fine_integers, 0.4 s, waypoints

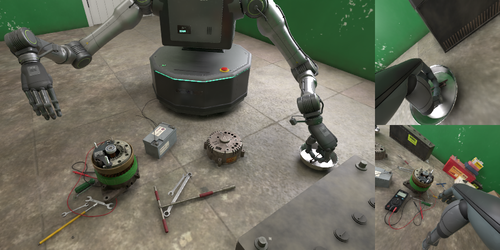R 679 -429 292, 0 1 -100, 71 70 0, 114, tips 18 -13 147, 25 124 148, 5 125 149, -15 125 145, -33 123 122. L 468 600 16, 0 0 -100, -69 -73 0, 0, tips 21 -46 127, 23 -64 129, 8 -53 77, -12 -50 69, -26 -49 62. Camera 1265 258 761, -76 -21 -62, -25 97 -3
67902,-42875,29248,-12080,-28957,-69,11420,1777,-1266,14698,2507,12408,14842,472,12465,14913,-1491,12509,14473,-3342,12296,12239,46815,60040,1555,29194,-11602,-45,0,2063,-4642,12733,2262,-6358,12896,762,-5301,7701,-1234,-5032,6868,-2579,-4903,6203

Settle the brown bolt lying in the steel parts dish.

67896,-42870,29266,-12078,-28953,-85,11420,1774,-1264,14699,2510,12407,14843,469,12464,14914,-1494,12507,14473,-3344,12294,12240,46816,60052,1500,29192,-11598,-57,418,2057,-3870,12742,2067,-7293,12964,762,-5301,7901,-1234,-4932,7068,-2579,-4803,6402
